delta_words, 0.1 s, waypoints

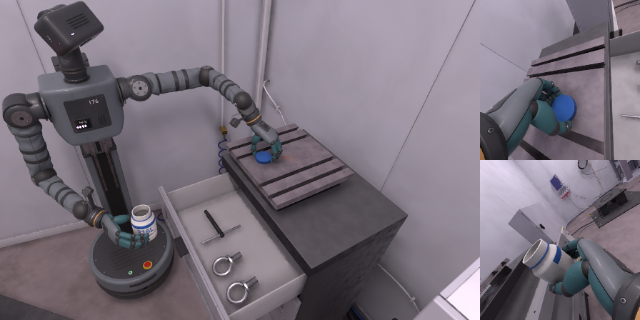R -274 809 603, 96 16 24, 25 -4 -97, 63, tips 11 8 124, 21 86 125, 3 87 125, -12 88 122, -28 79 109. L 120 708 864, 0 100 0, -91 0 42, 55, tips 15 -11 124, 21 -82 125, 4 -81 125, -12 -78 122, -28 -90 109. Camera 1017, 3 65 76, 100 -4 0

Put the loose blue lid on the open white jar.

R up 2 tipaway 0 close 14t508547487i500474496m501484497r500494500l500502500 L left 4 up 8 near 2 tipaway 0 close 18t503457488i499522496m500511498r500501500l501502501
